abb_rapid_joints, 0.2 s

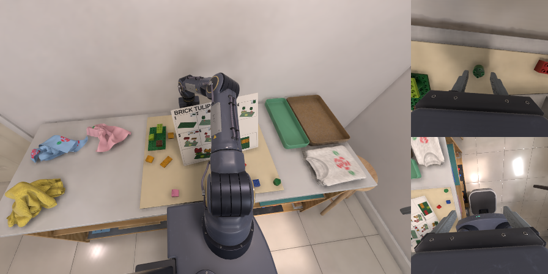R joints -32 28 22 77 -22 94 55, 376 32 485, 0 0 -100, 0 -100 0, 110. L joints 81 61 -41 50 45 61 -25, -10 782 61, 0 0 -100, 100 0 0, 50. Torso joints 589. Base. Head 82 55. Camera -19 74 832, 8 57 -82, 99 -14 0
T_ROB_R: MoveAbsJ [-31.7,28.1,22.1,76.6,-22.2,93.6,54.8], vmax, fine, tool0;
T_ROB_R: g_MoveTo 110.0;
T_ROB_L: MoveAbsJ [81.4,60.7,-41.4,49.5,44.5,61.2,-25.2], vmax, fine, tool0;
T_ROB_L: g_MoveTo 50.4;
Set_torso [589.1];
Set_base [0.0,0.0,0.0];
Set_head [82.0,55.1];

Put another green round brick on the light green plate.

T_ROB_L: MoveAbsJ [81.6,61.6,-41.0,49.1,44.7,60.6,-25.2], vmax, fine, tool0;
T_ROB_L: g_MoveTo 45.4;
Set_base [0.0,-0.1,0.0];
